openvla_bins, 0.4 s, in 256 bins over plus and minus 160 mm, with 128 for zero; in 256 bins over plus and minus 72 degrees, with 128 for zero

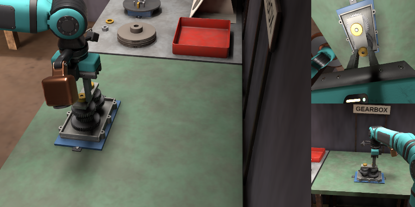R -194 -21 1011, 1 78 62, 98 11 -16, 26. Camera 1563, -1 -79 -62

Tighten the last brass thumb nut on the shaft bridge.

128 128 128 129 183 171 0
